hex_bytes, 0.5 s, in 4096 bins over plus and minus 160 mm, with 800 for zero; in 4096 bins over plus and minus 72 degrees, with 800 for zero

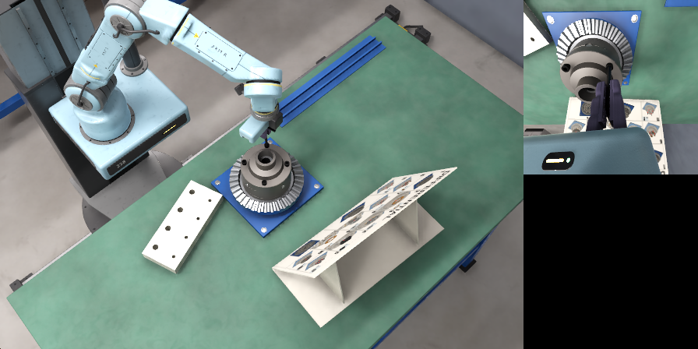R -38 1266 842, 0 100 0, 60 0 80, 5. Base. Camera 1453, -3 87 49, 100 4 0

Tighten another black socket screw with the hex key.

7E980F81B7FA7FCBFAFFF800800800
